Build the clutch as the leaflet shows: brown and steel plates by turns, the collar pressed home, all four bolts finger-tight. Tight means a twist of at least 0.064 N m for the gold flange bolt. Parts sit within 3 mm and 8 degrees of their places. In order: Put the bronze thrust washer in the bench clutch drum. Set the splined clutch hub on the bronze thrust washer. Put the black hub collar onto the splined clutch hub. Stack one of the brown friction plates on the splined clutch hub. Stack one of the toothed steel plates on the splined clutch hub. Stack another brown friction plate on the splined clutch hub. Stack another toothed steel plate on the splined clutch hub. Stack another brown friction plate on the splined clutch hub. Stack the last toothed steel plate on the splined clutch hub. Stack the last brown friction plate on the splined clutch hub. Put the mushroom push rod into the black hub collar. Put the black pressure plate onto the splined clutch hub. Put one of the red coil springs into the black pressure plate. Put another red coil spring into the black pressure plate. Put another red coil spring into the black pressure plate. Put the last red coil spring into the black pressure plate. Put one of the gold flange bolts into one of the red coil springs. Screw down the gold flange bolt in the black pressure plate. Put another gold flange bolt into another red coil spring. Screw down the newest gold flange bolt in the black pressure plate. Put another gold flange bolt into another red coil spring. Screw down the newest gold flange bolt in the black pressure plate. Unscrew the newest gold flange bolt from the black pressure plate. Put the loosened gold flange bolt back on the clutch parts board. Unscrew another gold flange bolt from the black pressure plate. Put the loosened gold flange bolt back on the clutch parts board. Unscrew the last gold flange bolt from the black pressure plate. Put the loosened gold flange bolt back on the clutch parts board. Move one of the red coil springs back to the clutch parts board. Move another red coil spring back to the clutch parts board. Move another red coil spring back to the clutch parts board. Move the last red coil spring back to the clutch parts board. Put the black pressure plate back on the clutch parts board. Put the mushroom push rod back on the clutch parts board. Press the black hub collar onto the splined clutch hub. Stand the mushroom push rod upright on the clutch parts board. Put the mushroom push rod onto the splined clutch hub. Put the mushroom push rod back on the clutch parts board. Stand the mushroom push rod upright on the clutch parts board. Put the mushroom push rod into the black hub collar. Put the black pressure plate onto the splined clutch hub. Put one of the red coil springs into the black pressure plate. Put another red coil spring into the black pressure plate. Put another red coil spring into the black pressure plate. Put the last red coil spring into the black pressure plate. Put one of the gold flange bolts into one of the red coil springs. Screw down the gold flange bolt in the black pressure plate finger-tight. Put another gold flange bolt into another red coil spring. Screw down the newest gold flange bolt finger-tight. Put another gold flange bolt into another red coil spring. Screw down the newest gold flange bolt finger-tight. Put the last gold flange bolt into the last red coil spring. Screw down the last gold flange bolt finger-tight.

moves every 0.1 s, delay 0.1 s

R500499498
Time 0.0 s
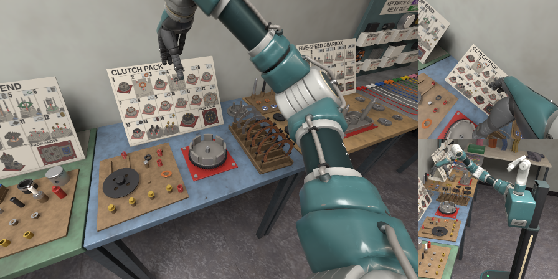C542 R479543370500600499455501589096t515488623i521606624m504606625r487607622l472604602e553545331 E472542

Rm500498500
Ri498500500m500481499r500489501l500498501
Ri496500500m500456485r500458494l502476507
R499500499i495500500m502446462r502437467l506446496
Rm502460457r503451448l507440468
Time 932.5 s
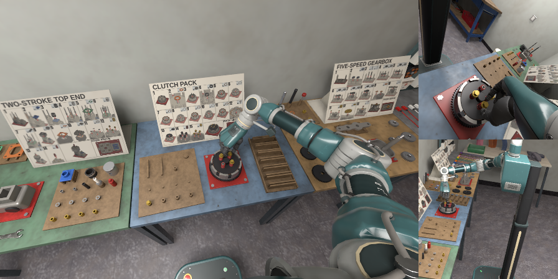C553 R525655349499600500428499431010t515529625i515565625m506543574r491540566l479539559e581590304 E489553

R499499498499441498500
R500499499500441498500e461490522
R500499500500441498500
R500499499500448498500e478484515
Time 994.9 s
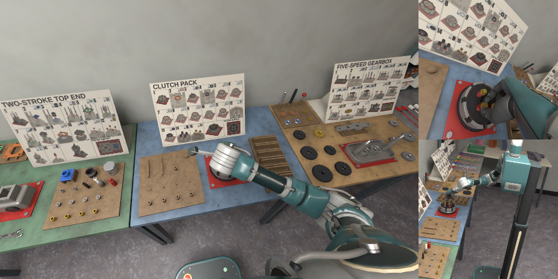C553 R518655339501600500506500600006t515532624i516560626m506545563r490543556l478542551e592610276 E489553

R498499499500446501500t500497500i499504500m500497504r501496503l501497503
R498499499500450501500m500500505r500499505l500499504
R499499499499455501500m500498505r500499504l501499503e519461515
R499499499499458501500m500500507r500500506l500501504e511462521
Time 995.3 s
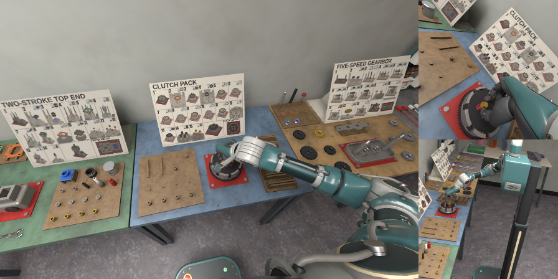C553 R517655339502600500436501577010t515529624i515564626m506544567r490541560l478540554e603594280 E489553

R500499500500460501500l501499504e505464523
R501500500500462501500r500500504l501499504
R501499500499462500500m500501502l500500502e492488518
R499499498499460500500l500500501
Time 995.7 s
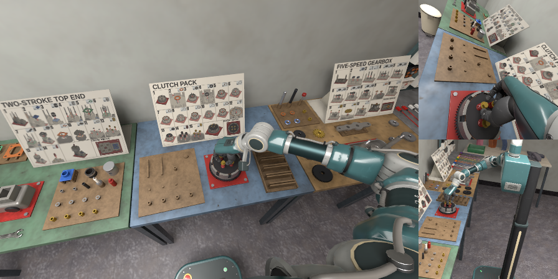C553 R517656339501600500404501529010t515529624i515565626m506543573r490540565l479539559e603584289 E489553

R498498499499458500500
R498499498499454500500
R499499499499449500500
R499499499500446500500
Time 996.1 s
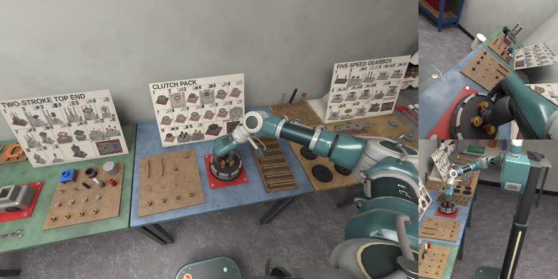C553 R517655338501600500404501474010t515529624i515565626m507544574r490540566l479539560e596586295 E489553

R499499499500446500500e460500530
R499500498499446499500
R500499499499446498500e458492527
R500500499500446498500
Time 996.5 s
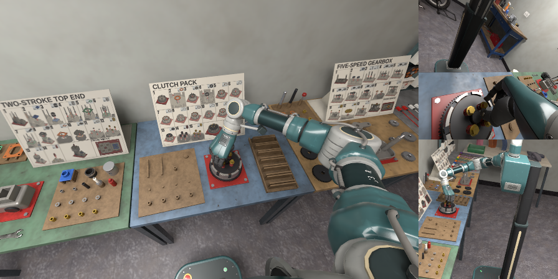C553 R517655338499600500451500413010t515529624i515565626m507544574r490540566l479539560e581587307 E489553

R501500500501446499500
R501500499500446499500e471492514
R500499499500449498500e474483515
R499500500500468498500
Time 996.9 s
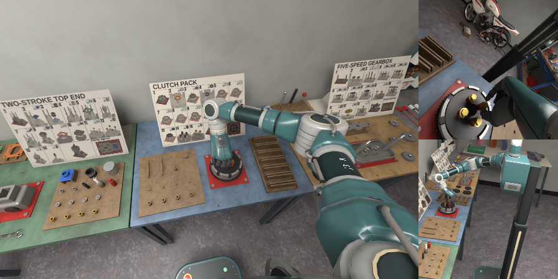C553 R518656338499600499538500407010t515529624i515565626m507544574r490540566l479539560e565581316 E489553

R500500500
R501500499501498499500
hold
hold
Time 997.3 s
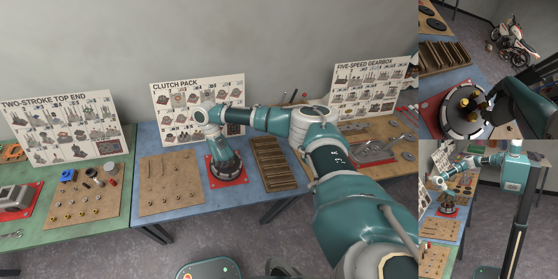C553 R518656338500600500555499417010t515529624i515565626m507544574r490540566l479539560e564580317 E489553

R498499499500502500500t500503500i500497500
R499499499500503500500t500505500i500494500
R499500499500504500500
R499500499500508500500t500504500i501494500e500498501
